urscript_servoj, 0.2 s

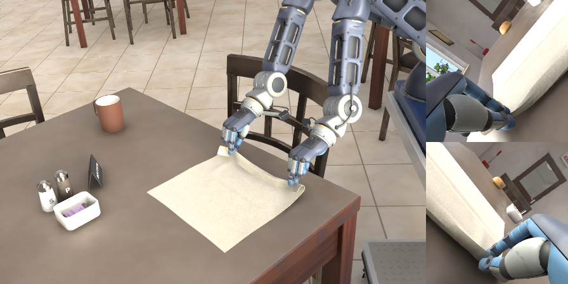R joints 29 63 41 109 -46 -23 -18, 751 16 785, 27 29 -92, 62 68 39, 0, tips 12 33 105, 14 44 106, 5 38 54, -9 36 48. L joints -54 57 -38 140 55 -35 30, 596 159 784, 26 29 -92, -63 -67 -39, 0, tips 12 -34 106, 14 -44 106, 5 -37 54, -8 -36 48. Torso joints 482. Camera 656 1148 1501, 11 -85 -52, -99 -8 -8
servoj([0.5114, 1.1047, 0.7225, 1.9034, -0.7991, -0.3969, -0.3148]) # right
rq_move(255) # right
set_thumb([0.012, 0.033, 0.105]) # right
set_index([0.014, 0.044, 0.106]) # right
set_middle([0.005, 0.038, 0.054]) # right
set_ring([-0.009, 0.036, 0.048]) # right
servoj([-0.9473, 0.9996, -0.6557, 2.4477, 0.9535, -0.6158, 0.5236]) # left
rq_move(255) # left
set_thumb([0.012, -0.034, 0.106]) # left
set_index([0.014, -0.044, 0.106]) # left
set_middle([0.005, -0.037, 0.054]) # left
set_ring([-0.008, -0.036, 0.048]) # left
set_torso([0.482])

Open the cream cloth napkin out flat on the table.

servoj([0.4805, 1.0926, 0.7028, 1.8894, -0.7643, -0.3696, -0.3102]) # right
set_thumb([0.013, 0.037, 0.103]) # right
set_index([0.014, 0.041, 0.104]) # right
set_middle([0.005, 0.037, 0.056]) # right
set_ring([-0.009, 0.035, 0.050]) # right
servoj([-0.9164, 0.9856, -0.6459, 2.4411, 0.9172, -0.5988, 0.5261]) # left
set_thumb([0.013, -0.039, 0.104]) # left
set_index([0.014, -0.041, 0.104]) # left
set_middle([0.005, -0.037, 0.056]) # left
set_ring([-0.008, -0.035, 0.050]) # left
